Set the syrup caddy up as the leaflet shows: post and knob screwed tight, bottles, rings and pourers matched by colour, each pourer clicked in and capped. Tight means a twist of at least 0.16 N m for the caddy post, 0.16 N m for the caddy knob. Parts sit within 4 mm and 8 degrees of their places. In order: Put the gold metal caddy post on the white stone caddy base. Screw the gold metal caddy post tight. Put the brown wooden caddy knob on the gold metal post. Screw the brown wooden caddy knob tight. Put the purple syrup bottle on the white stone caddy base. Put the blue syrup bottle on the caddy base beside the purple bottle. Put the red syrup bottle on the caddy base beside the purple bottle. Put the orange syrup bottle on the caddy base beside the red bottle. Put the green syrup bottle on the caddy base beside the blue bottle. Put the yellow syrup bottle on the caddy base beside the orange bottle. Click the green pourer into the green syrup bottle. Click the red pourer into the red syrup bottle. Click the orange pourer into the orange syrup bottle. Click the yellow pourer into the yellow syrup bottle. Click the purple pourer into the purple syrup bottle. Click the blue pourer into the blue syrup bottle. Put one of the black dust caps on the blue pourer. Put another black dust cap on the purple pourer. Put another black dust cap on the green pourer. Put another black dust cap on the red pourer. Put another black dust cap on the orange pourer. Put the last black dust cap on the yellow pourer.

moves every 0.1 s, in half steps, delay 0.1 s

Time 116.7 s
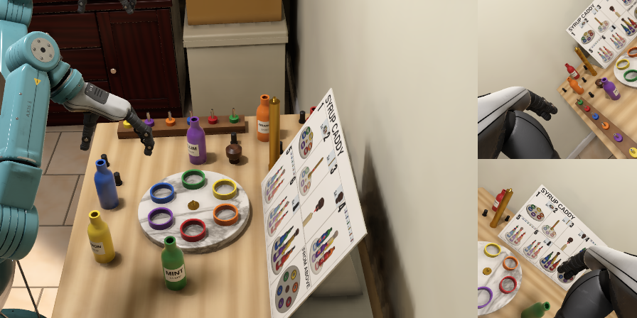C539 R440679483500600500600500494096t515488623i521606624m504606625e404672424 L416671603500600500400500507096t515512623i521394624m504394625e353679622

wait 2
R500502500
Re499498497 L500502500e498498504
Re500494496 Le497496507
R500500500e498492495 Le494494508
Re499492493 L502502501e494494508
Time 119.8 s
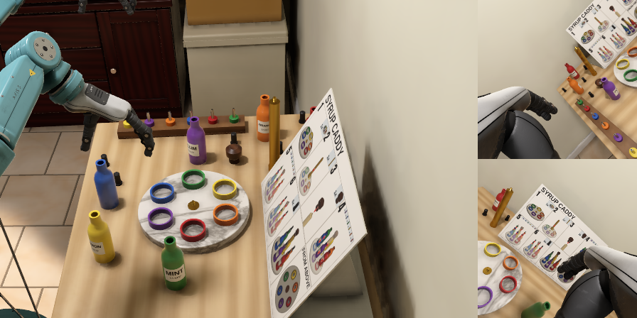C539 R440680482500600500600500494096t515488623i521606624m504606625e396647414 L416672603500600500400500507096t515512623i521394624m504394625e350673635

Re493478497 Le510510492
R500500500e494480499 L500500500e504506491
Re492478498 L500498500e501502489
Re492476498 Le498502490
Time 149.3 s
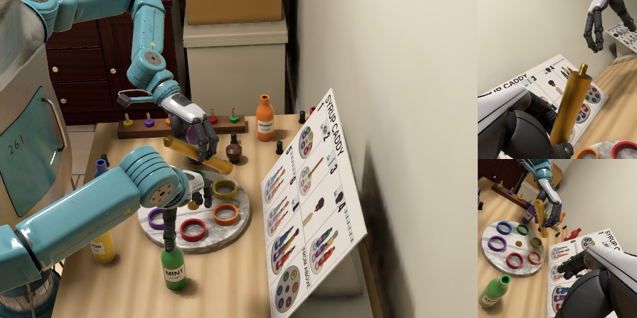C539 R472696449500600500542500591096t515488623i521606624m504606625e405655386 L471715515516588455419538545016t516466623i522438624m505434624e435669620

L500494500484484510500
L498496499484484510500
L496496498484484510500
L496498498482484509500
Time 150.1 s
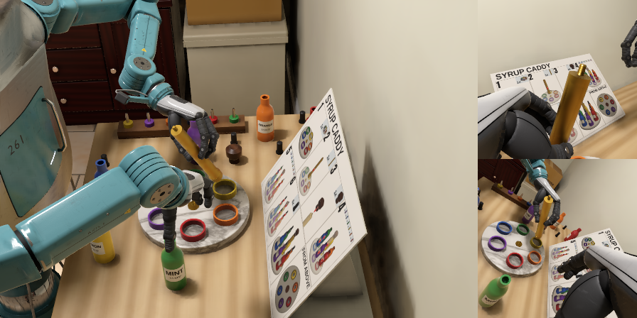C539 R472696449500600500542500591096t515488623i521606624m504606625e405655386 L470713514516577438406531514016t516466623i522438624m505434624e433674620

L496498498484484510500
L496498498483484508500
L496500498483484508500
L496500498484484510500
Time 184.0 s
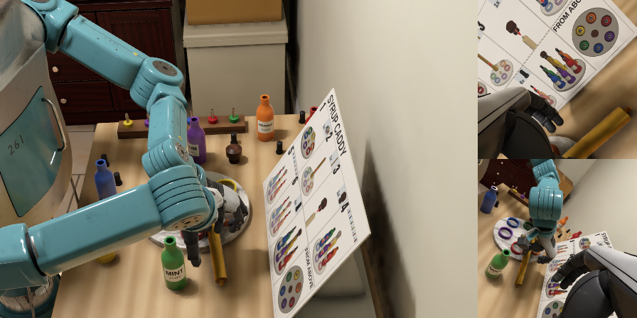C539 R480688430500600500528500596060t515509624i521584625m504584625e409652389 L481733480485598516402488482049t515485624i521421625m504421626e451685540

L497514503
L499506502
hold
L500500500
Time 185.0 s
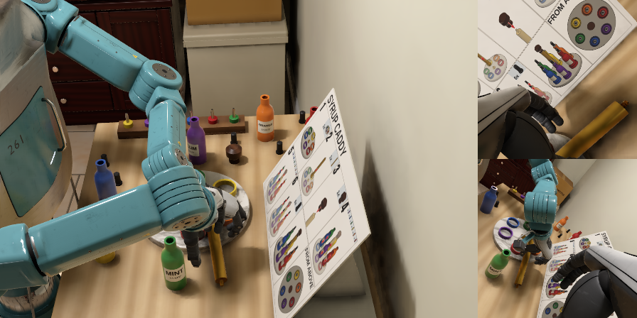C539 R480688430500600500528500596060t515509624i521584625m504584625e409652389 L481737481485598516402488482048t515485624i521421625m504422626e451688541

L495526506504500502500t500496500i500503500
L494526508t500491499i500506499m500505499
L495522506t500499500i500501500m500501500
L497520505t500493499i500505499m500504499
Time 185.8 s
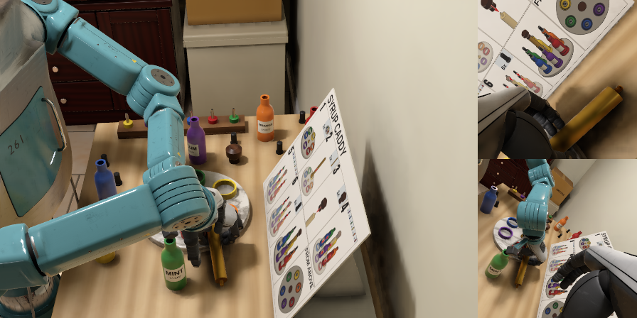C539 R480688430500600500528500596060t515509624i521584625m504584625e409652389 L479745483484597518402487482033t515476624i521428625m504428625e449692542

hold
Lt500501500
hold
Lt500498500i500502500m500501500
Lt500493499i500504499
Lt500497500i500503500m500502500
Lt500496499i500502500m500501500
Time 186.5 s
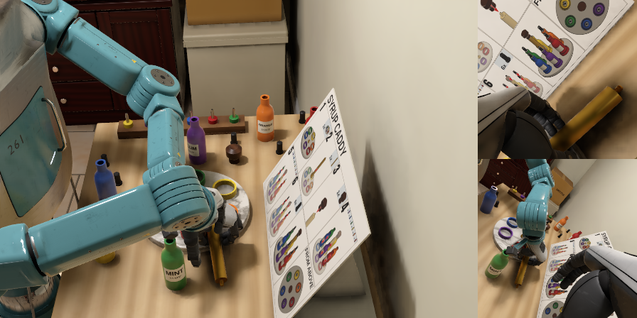C539 R480688430500600500528500596060t515509624i521584625m504584625e409652389 L479745483484597518402488482031t515475624i521430625m504429625e449692542

Lt501491498i500506499m500503499
Lt500499500i500501500m500500501
Lt500496500i500503500m500502500
Lt500491498i499506499m500503500
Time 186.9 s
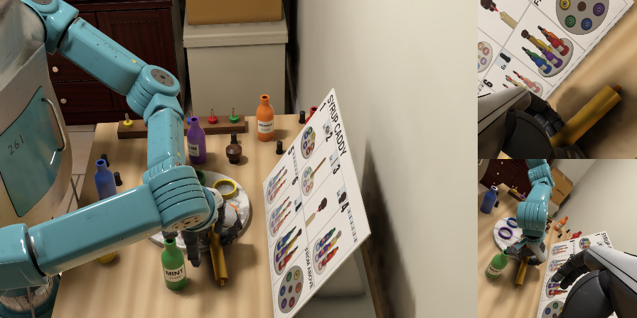C539 R480688430500600500528500596060t515509624i521584625m504584625e409652389 L479745483484597518402488482025t516471624i521433625m504430625e449692542

Lt501482495i499512497m500507498
hold
Lt501484495i500513496m500506498
Lt501484495
hold
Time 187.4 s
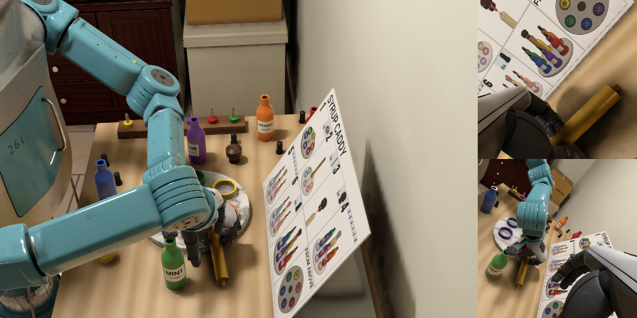C539 R480688430500600500528500596060t515509624i521584625m504584625e409652389 L479745483484597518402488482020t516469624i521434625m504434625e449692542

Lt501483495
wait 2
L500498500
L500496500
L502490501
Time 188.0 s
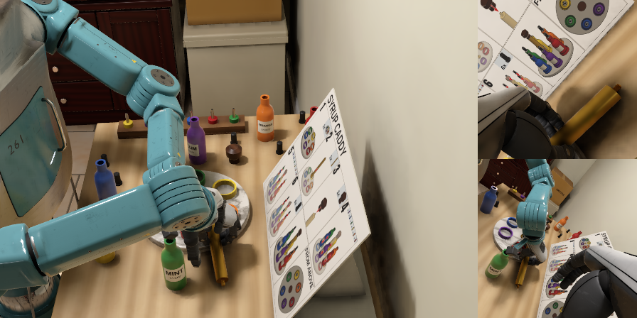C539 R480688430500600500528500596060t515509624i521584625m504584625e409652389 L479745483484597518402488482019t516469624i521435625m504434625e449692542

L502486501
L500486500e507488499
L501486498
L501488498
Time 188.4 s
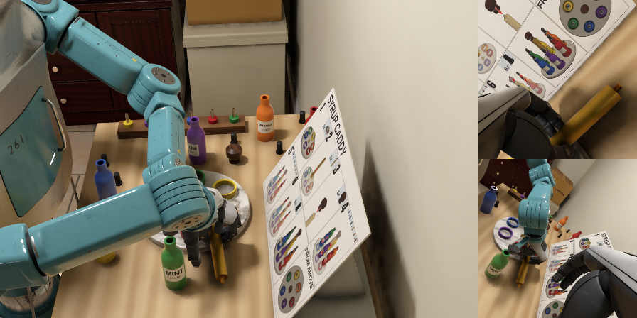C539 R480688430500600500528500596060t515509624i521584625m504584625e409652389 L480743483484597518402488482019t515469624i522435625m504434625e449690543

L500492500
hold
hold
hold
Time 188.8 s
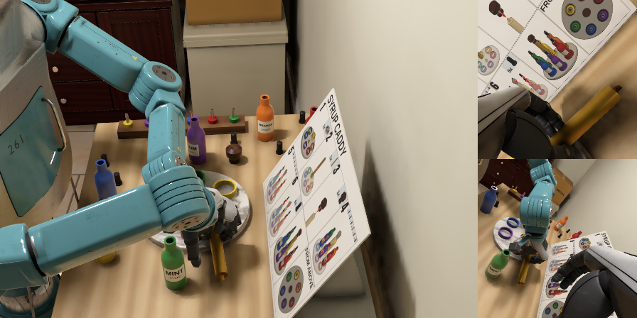C539 R480688430500600500528500596060t515509624i521584625m504584625e409652389 L480741483484597518402487482019t515469624i522435625m504434625e450689543

hold
L500498500
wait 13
L500494500
L500490500
L500482500
L500476500
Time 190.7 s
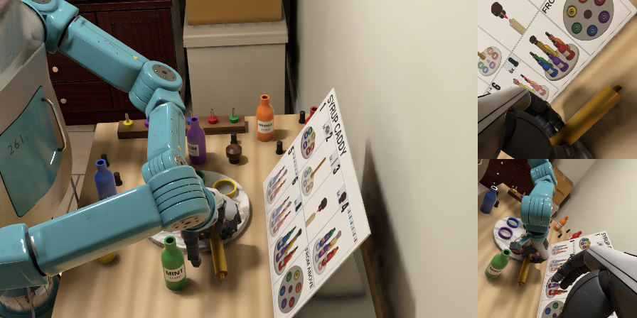C539 R480688430500600500528500596060t515509624i521584625m504584625e409652389 L480740483484597518402488482019t515469624i522435625m504434625e450689543

L500470500
L499466502
L499460502498498499500e515476505
L499458502495498497500e521468512
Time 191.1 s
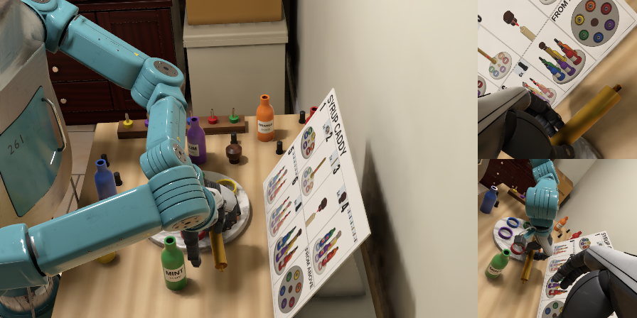C539 R480688430500600500528500596060t515509624i521584625m504584625e409652389 L480733483485597517402488482019t515469624i522435625m504434625e452686543

L499466506493500497500
L499476511488500497500e513484528
L499480513486498496500
L498480514485498495500e512488541
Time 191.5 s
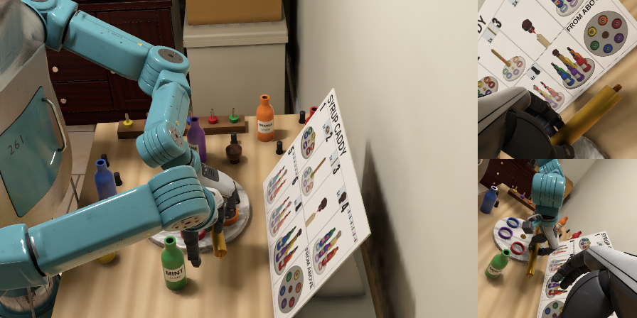C539 R480688430500600500528500596060t515509624i521584625m504584625e409652389 L480727484487599511402489482019t515469624i522435625m504434625e455683547

L497480516482498496500e514484546
L498476519480498495500e514480551
L498476519478498494500
L498478519478498494500
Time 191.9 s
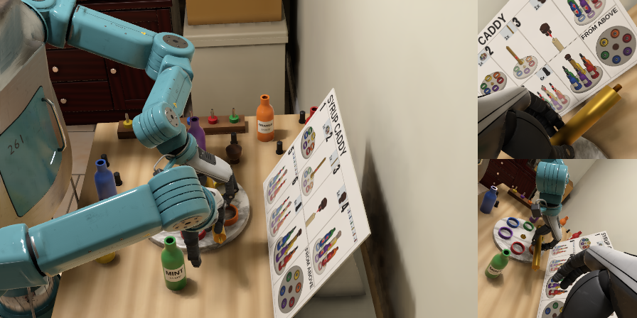C539 R481688430500600500528500596060t515509624i521584625m504584625e409652389 L479723487491600497402491482019t515469624i522435625m504434625e458679557

L496478518479496493500
L496478518479496493500
L496480518478498494500
L496480518478498494500t502483494
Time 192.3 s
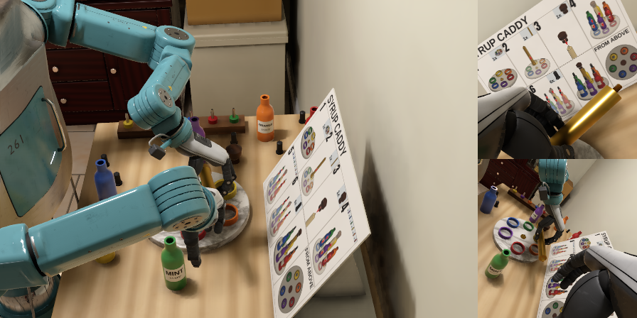C539 R480688430500600500528500596060t515509624i521584625m504584625e409652389 L479718491496598481402492481019t515469624i522435625m504434625e457681567

L494482517479498493500e495502544
L495484515481498493500
L495488515478498494500
L494490517478498494500
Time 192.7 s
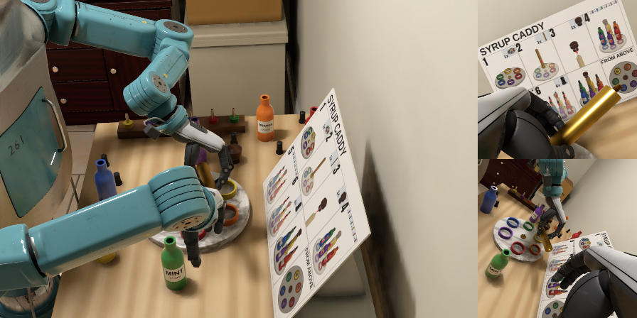C539 R481688430500600500528500596060t515509624i521584625m504584625e410653389 L478715493501594466402494481019t515469624i522435625m504434625e456682577

L492490516479498493500
L493490515479498493500
L495490515478498494500e475520539
L494490517478498494500
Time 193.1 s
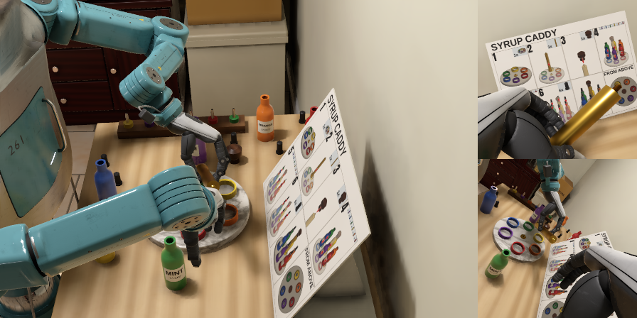C539 R481688430500600500528500596060t515509624i521584625m504584625e410653389 L477712497506586449402496480019t515469624i522435625m504434625e451686588

L494492517479498493500
L493492515481498493500
L496494509488498497500
hold
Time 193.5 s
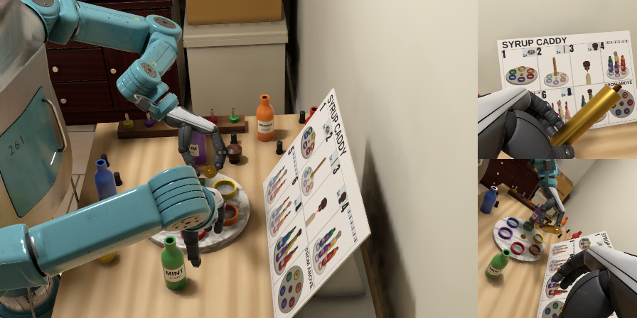C539 R480688430500600500528500596060t515509624i521584625m504584625e410653389 L476710499510579439402497479019t515469624i522435625m504434625e447688594

L500500500
L500500500500500500500
hold
L498498504495500497500
L498496510486498496500
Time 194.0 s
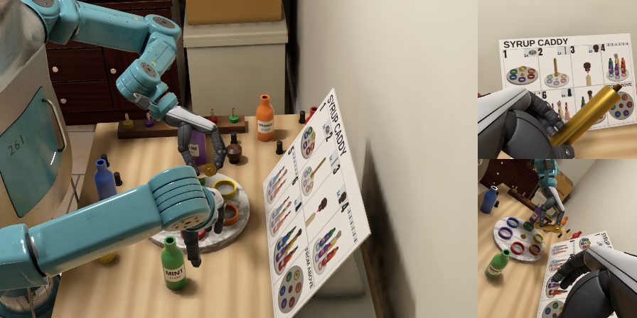C539 R480688430500600500528500596060t515509624i521584625m504584625e410653389 L476710499511578438402497479019t515469624i522435625m504434625e446688595

L495492515481498493500
L492492516479498493500
L491494515478498494500t503483494m500505499
L491498514478498494500
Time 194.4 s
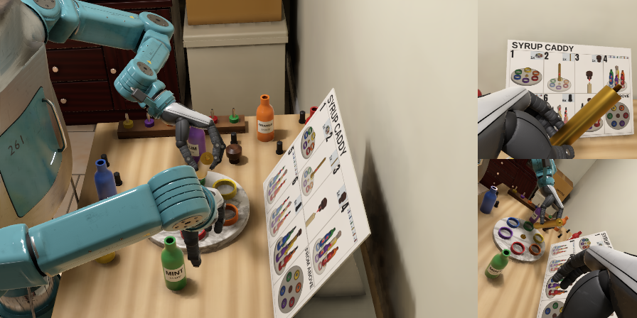C539 R480688430500600500528500596060t515509624i521584625m504584625e410653389 L475709502515568429402499478019t515469624i522435625m504434625e442690602

L493500515479498493500
L491502515477498492500e465504532
L489502515477498494500
L490502513478498494500
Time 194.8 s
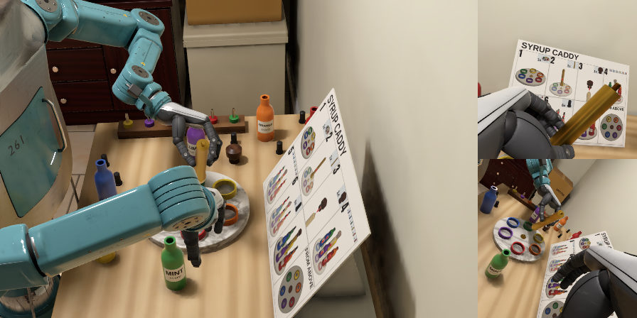C539 R480688430500600500528500596060t515509624i521584625m504584625e410653389 L473708505519555419403500477019t516469624i522435625m504434625e434691609

L490502513479496493500
L490502513479496493500
L490502513478498494500
L491504514478498494500
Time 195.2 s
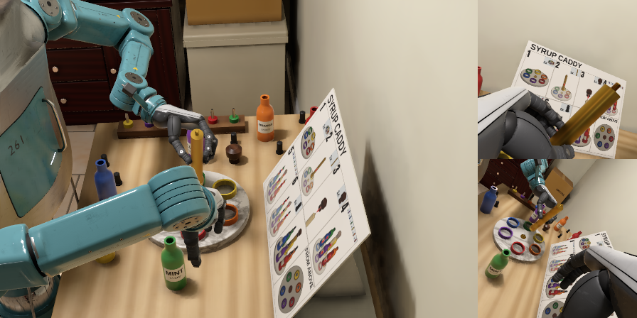C539 R480688430500600500528500596060t515509624i521584625m504584625e410653389 L471708507524539411403500475019t515469624i522435625m504434625e425694615

L491504514477498492500
L490504513479498493500e456520510
L491502514479498493500e448526507
L490502511478498494500e445530501
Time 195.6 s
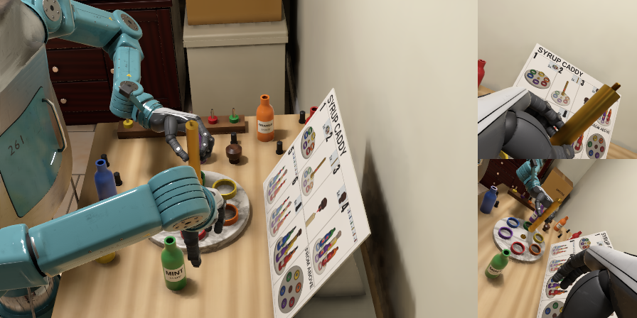C539 R480688430500600500528500596060t515509624i521584625m504584625e410653389 L469708510526525407404501473019t516469624i522435625m504434625e418696617

L491504509480498495500
L491504509483496494500e450528494
L494502508483498494500e447530491
L494502508485498495500e448528489
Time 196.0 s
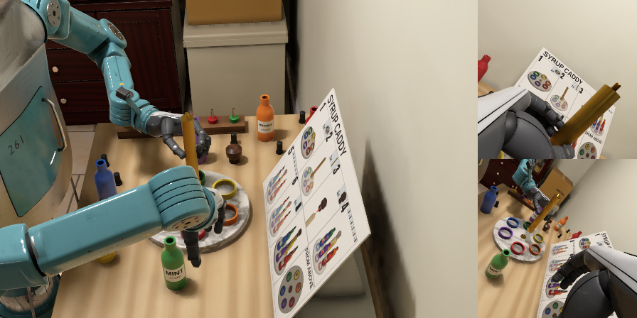C539 R480688430500600500528500596060t515509624i521584625m504584625e409652389 L468708512528509405404501472019t516468624i522435625m504434625e405704617

L493502506488498497500e448530485
L494508504490498498500e438536476
L496514505493498497500e435536470
L496518505
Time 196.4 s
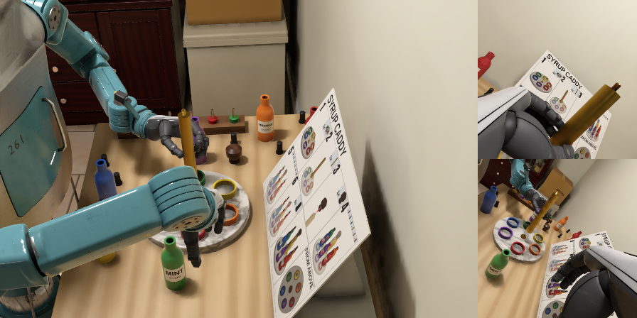C539 R481688430500600500528500596060t515509624i521584625m504584625e409653389 L467709513529502404404501471019t516469624i522435625m504434625e396709614

L494522504498500499500
L496522500
L497518501e462520473
L498512499
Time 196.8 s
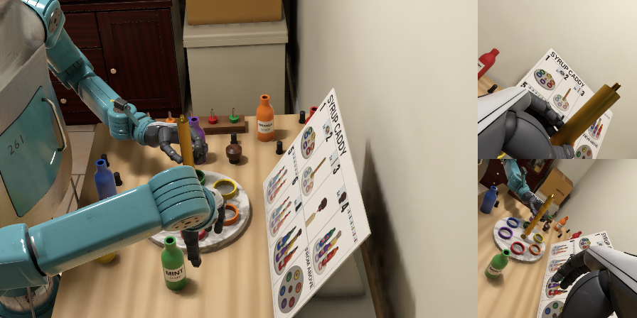C539 R480688430500600500528500596060t515509624i521584625m504584625e409652389 L466714514529500404404502471019t515468624i522435625m504434625e386713609

L500508500
hold
hold
hold
Le494502495
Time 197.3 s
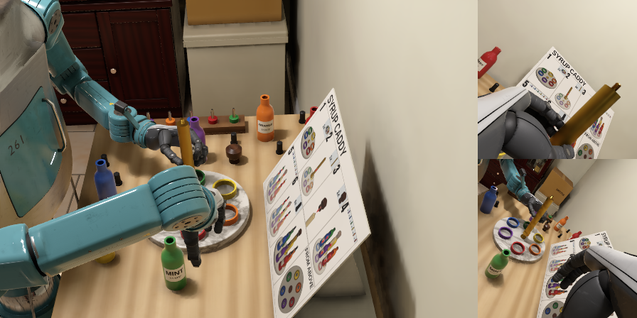C539 R480688430500600500528500596060t515509624i521584625m504584625e410653389 L466715514529501404404501471019t516468624i522435625m504434625e382715606

hold
L498500499502500501500e495500497
L498502499501502503500
L500502500501502503500e503498503
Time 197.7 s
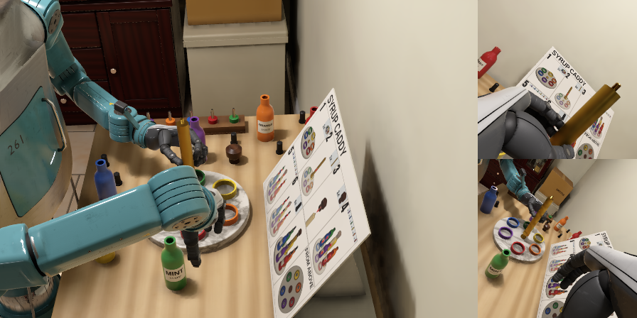C539 R480688430500600500528500596060t515509624i521584625m504584625e409652389 L466715514529501404404501471019t516468624i522435625m504434625e381716605

L500504500504502502500
Le505498504
L501502498502502501500e504500502
L501502498502502501500e504500502
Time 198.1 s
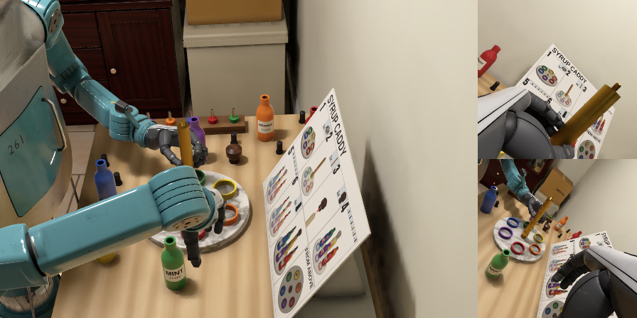C539 R481688430500600500528500596060t515509624i521584625m504584625e409652389 L465716514528503404404501472019t516468624i522435625m504434625e382715606

L502502501504502502500e503498503
hold
L500500500
hold
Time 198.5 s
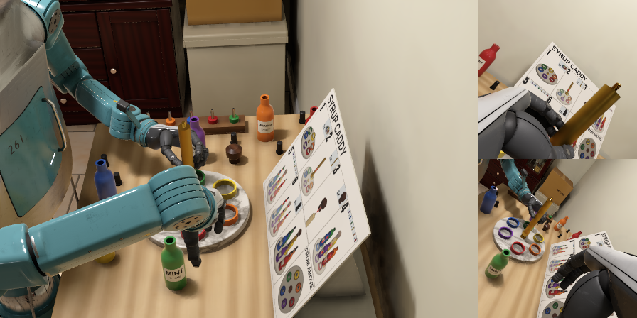C539 R481688430500600500528500596060t515509624i521584625m504584625e409652389 L466717513527505404404500473019t515468624i522435625m504434625e382715607

Li499512497m501506498
hold
hold
hold
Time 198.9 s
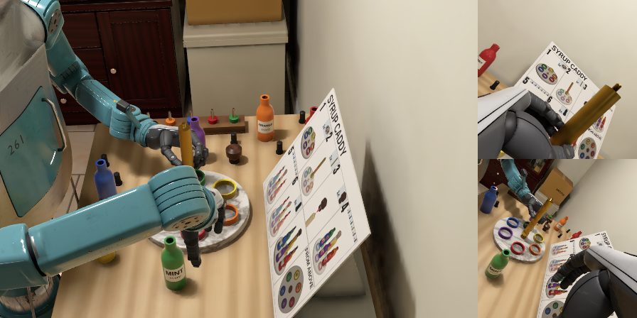C539 R480688430500600500528500596060t515509624i521584625m504584625e409652389 L466717513527505404404500473019t516469624i521435625m505434625e382715607

L500500500e494504495
L503502499
L503504499e493506490
L501504498
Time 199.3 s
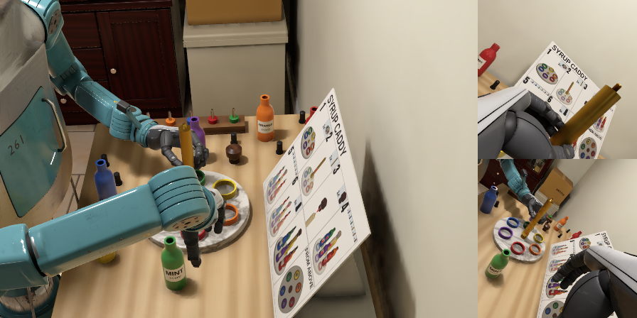C539 R480688430500600500528500596060t515509624i521584625m504584625e410653389 L466717513527505404404500473019t516469624i521435625m505434625e382716606

L500506500e489504490
L500504500
L500504500
L500504500
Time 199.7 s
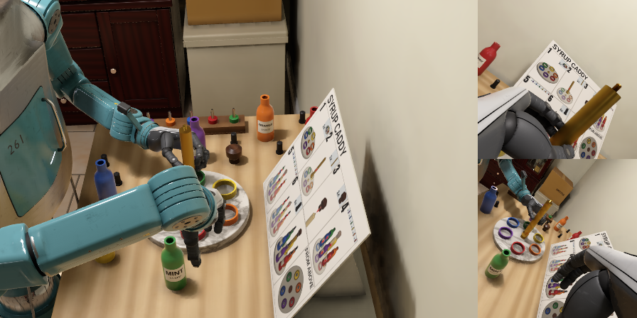C539 R480688430500600500528500596060t515509624i521584625m504584625e409652389 L466718513527505404404500473019t516469624i521435625m505434625e380717604

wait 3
L500500500
hold
L500502500
L500502500
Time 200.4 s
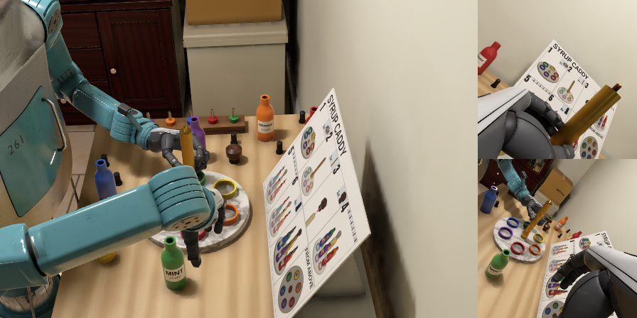C539 R480688430500600500528500596060t515509624i521584625m504584625e409652389 L466719513527505404404500473019t516469624i521435625m505434625e379717603

L500502500
L499502502
L501502503
hold
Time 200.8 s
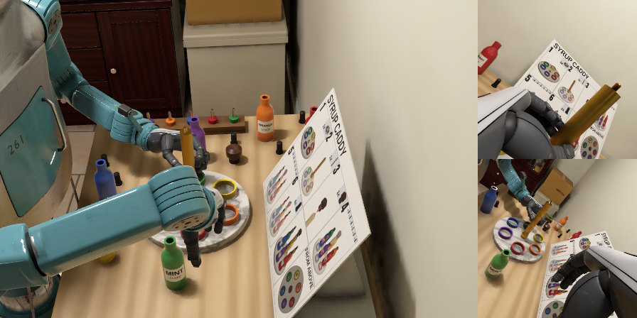C539 R480688430500600500528500596060t515509624i521584625m504584625e409652389 L466719513527505404404500473019t516469624i521435625m505434625e379717603

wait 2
L500500500
hold
L499502502
hold
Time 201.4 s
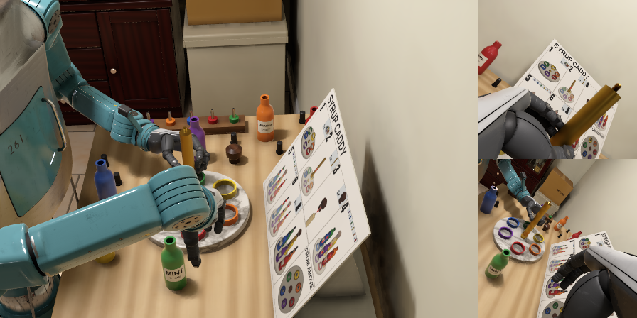C539 R480688430500600500528500596060t515509624i521584625m504584625e409652389 L466720513527505404404500473019t515469624i521435625m505434625e379717602

L499504502
hold
L499506502
hold
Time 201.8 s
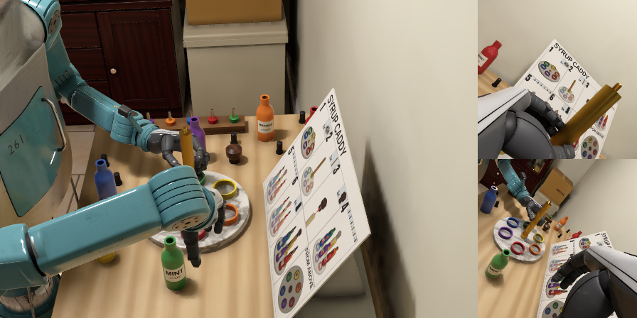C539 R480688430500600500528500596060t515509624i521584625m504584625e409652389 L466720513527505404404500473019t516469624i521435625m505434625e378717602

hold
R499498506500498500500
R498498514500496500500 L500504500
R495496526500492500500 L499502502
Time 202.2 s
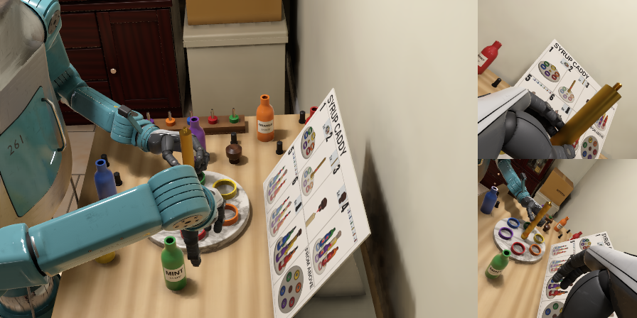C539 R480688430500600500527500596060t515509624i521584625m504584625e410652389 L466720513527505404404500473019t516469624i521435625m505434625e378718602

R492496536500488500500i500499500m500499500
R491498553500482500500 L499500502
R488496569500478500500t500501500 L501500503
R485494579500476500500e527492528
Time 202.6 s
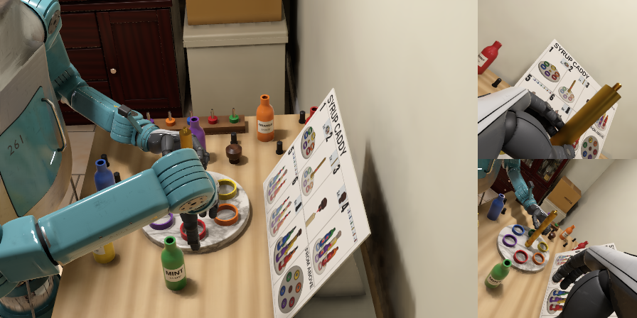C539 R479688440500600500517500599059t515509624i521583625m504583625e412653392 L466720513527505404404500473019t516469624i521435625m505434625e378717602

R486492584500474500500
R484490587500472500500t500501500i500499500m500499500
R484492587500472500500m501500500
R484494587500474500500t500505500i500497500m500498500
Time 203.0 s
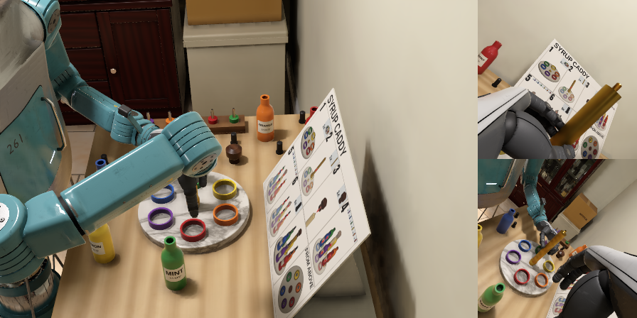C539 R475686457500600500498500600058t515510624i521583625m504583625e418651399 L466720513527505404404500473019t516469624i521435625m505434625e378717602

R483496585500474500500t500502500i500499500e533494548
R483496585500472500500t500504500i500497500
R483494585500472500500t499500500i500499500
R482494586502474501500
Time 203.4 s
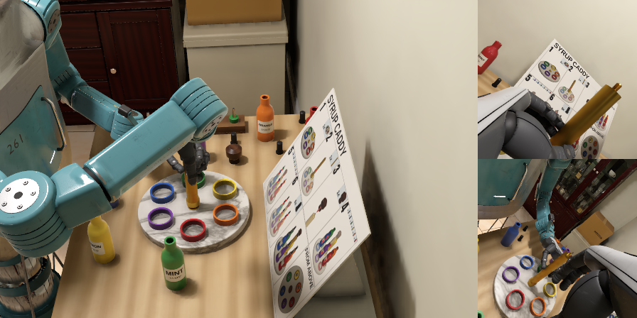C539 R472685475500600500478500597052t515514624i521581625m504582625e425651409 L466720513527505404404500473019t516469624i521435625m505434625e378717602

R483496585502474501500t500499500m500499500
R486500582500474500500e524492566
R487502576500476500500t500501500
R491504566500478500500t500501500m500499500
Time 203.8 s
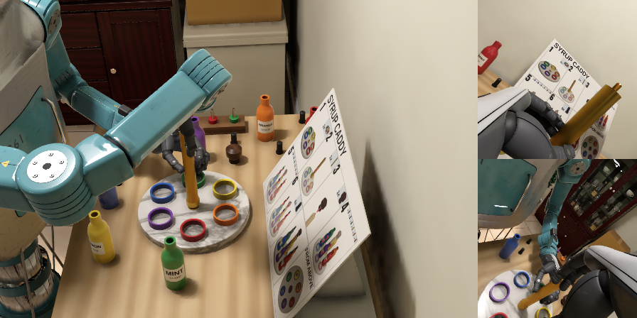C539 R468684495500600500457500591052t515513624i521580625m504581625e433650426 L466720513527505404404500473019t516469624i521435625m505434625e378717602

R493506558500480500500
R494510552500482500500i500499500
R493510548501482498500e507492552
R495512544501484498500e503484546
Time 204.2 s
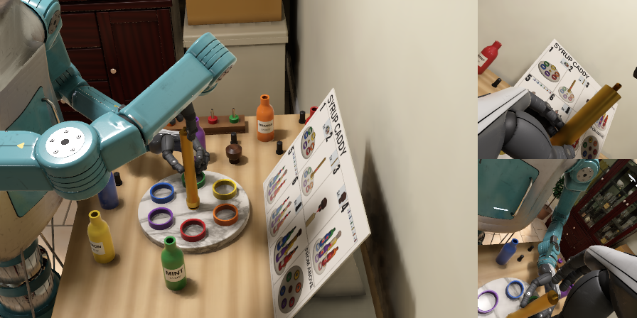C539 R467686505500600500446500584051t515514624i521580625m504580625e435650436 L466720513527505404404500473019t516469624i521435625m505434625e378717602

R498510539500486500500e501482545
R499508526500490500500 Le498502499
R500504515500494500500
R498502508
